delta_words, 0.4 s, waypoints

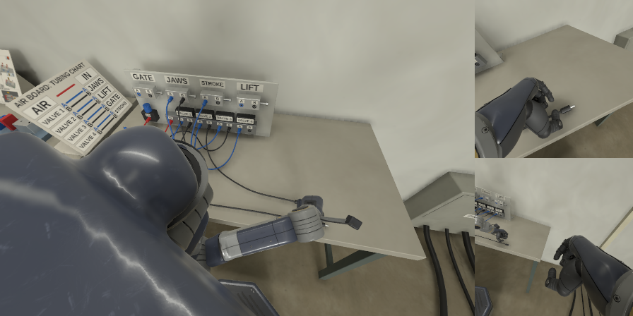R 571 245 -214, -28 90 35, 30 -26 92, 10, tips 17 29 106, 18 64 108, 6 44 74, -10 40 66, -21 39 59. L 272 615 250, 36 93 -9, -24 0 -97, 9, tips 17 -30 106, 18 -65 108, 7 -43 74, -10 -40 66, -22 -39 59. Base. Head 50 50. Camera 1516, 0 77 64, 100 0 0

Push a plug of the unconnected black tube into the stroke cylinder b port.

R right 0 close 1t500501499i500500500m500500500r500500500l500501499 L right 4 down 12 near 1 tipaway 0 open 2t500502501i500498500m500499499r500500499l500500500 B500500500 E499500
